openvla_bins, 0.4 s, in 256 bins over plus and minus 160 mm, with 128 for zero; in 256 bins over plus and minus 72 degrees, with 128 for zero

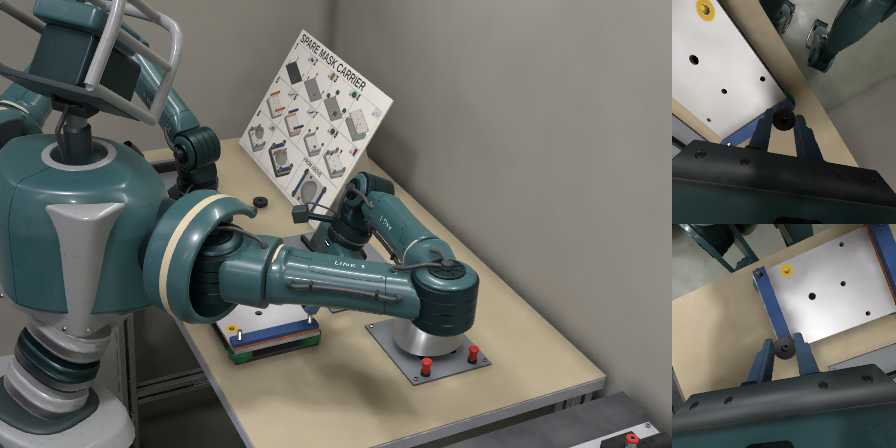R -43 124 1598, -46 81 35, -29 -51 81, 28. L -240 55 1705, -6 86 50, -92 -24 30, 29. Base. Camera 1002, 6 -86 -50

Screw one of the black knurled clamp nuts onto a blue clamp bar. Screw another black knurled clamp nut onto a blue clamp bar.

127 136 133 128 128 128 0 128 136 133 128 128 128 0 128 128 128
